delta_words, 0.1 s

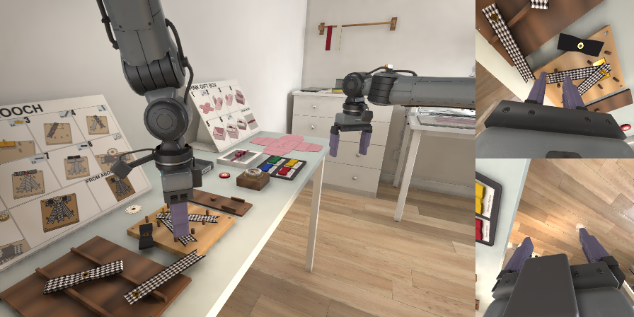R 354 270 796, 0 100 0, 98 0 18, 94. L -115 291 432, 0 100 -1, -31 0 95, 34. Base. Camera 344, 0 34 94, 100 1 0

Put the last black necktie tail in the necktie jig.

R right 0 L left 2 up 1 near 29 ccw 8 B500500500
